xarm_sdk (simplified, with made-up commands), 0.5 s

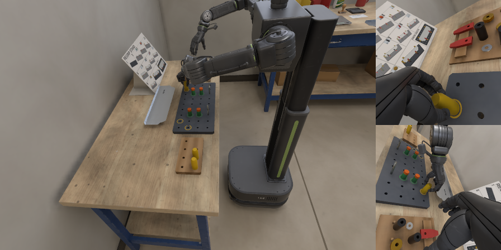R 421 -345 1035, 0 0 -100, 58 82 0, 81, tips 13 -10 103, 18 89 104, 3 90 105, -11 90 102, -24 88 86. L 502 -145 914, -3 1 -100, -71 70 3, 20, tips 11 -22 104, 20 -54 105, 5 -54 105, -8 -36 47, -18 -35 43. Base. Camera 273 950 1593, 17 -72 -68, -99 -13 -11
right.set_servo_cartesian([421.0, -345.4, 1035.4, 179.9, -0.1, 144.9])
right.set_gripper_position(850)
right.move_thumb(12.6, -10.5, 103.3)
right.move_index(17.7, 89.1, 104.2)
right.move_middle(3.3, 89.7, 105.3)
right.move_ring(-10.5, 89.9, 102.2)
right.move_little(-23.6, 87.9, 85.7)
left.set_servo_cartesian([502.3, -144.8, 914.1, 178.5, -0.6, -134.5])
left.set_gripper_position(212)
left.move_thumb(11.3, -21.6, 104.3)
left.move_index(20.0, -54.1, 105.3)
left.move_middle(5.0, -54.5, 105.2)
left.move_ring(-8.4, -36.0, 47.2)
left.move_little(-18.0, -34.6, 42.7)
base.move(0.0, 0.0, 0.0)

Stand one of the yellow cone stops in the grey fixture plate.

right.move_thumb(12.5, -10.3, 103.3)
right.move_index(17.8, 89.0, 104.3)
right.move_little(-23.7, 87.8, 85.8)
left.set_servo_cartesian([501.8, -144.1, 911.3, 178.6, -0.6, -134.5])
left.set_gripper_position(337)
left.move_thumb(11.8, -14.1, 104.2)
left.move_index(20.1, -62.2, 105.6)
left.move_middle(5.0, -62.5, 105.4)
left.move_ring(-8.6, -35.8, 46.9)
left.move_little(-17.8, -34.6, 43.7)
base.move(0.1, 0.0, 0.0)
